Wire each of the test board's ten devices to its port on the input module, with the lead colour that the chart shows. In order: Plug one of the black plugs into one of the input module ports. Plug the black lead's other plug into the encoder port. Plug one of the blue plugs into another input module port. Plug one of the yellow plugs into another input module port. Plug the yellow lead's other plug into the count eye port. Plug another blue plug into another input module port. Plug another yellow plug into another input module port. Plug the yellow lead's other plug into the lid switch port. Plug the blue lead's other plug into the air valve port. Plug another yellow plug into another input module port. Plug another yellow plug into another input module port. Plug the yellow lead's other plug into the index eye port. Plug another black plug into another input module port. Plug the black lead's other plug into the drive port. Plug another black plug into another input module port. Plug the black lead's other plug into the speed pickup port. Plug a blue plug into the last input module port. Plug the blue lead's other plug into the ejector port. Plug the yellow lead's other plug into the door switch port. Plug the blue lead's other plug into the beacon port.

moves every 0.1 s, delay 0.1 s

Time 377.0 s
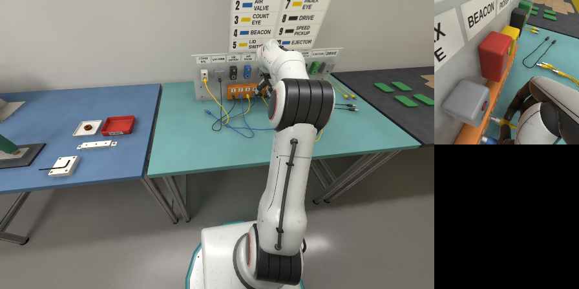C549 R566625449468589532595531509001t525550655i526580657m509564589r485561579l469560572e543547319 E492549

hold
R500499501
R500499501
R500500501
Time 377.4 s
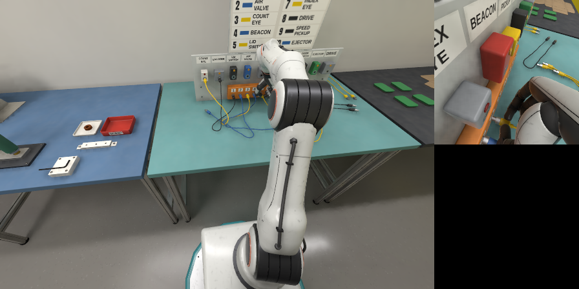C549 R566625450468589532595531508001t525550655i526580657m509564589r485561579l469560572e543547320 E492549

R500499499t501506497
Ri501494497
R500499499
hold
